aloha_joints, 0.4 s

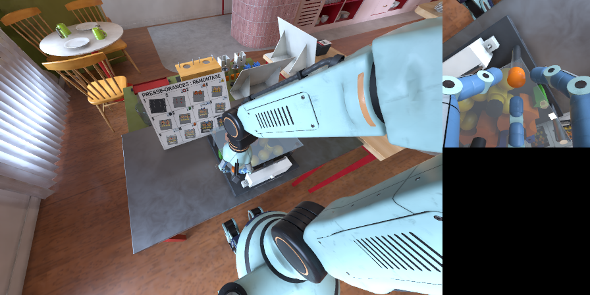R joints -11 -13 143 -3 41 -17, 233 46 986, 0 -1 -100, 86 51 0, 37, tips 0 -27 146, 23 13 146, -23 13 146. Torso joints 254. Base. Camera 38 183 1488, 49 -21 -85, -38 -92 0
[-0.200, -0.222, 2.493, -0.060, 0.717, -0.292, 0.26, 0.000, -0.027, 0.146, 0.023, 0.013, 0.146, -0.023, 0.013, 0.146, 0.254, 0.000, 0.000, 0.000]

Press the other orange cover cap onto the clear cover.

[-0.194, -0.185, 2.510, -0.063, 0.664, -0.293, 0.17, 0.000, -0.020, 0.144, 0.016, 0.009, 0.144, -0.015, 0.008, 0.144, 0.254, 0.000, 0.000, 0.000]
